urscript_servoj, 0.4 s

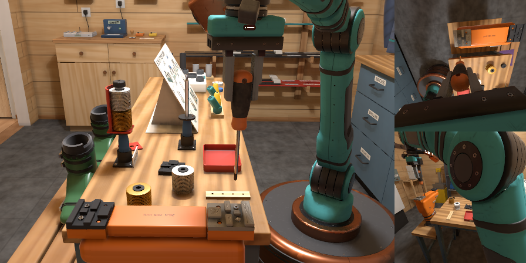R joints 15 17 60 -1 103 136, 781 -191 1133, 0 -1 -100, 49 -87 1, 31. Camera 1338 -55 1292, -87 -33 -37, -36 93 1
servoj([0.2565, 0.2946, 1.0527, -0.0094, 1.7902, 2.3745])
rq_move(182)

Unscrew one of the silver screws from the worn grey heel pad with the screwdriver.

servoj([0.2306, 0.3769, 0.9266, -0.0004, 1.8373, 2.3762])
rq_move(205)
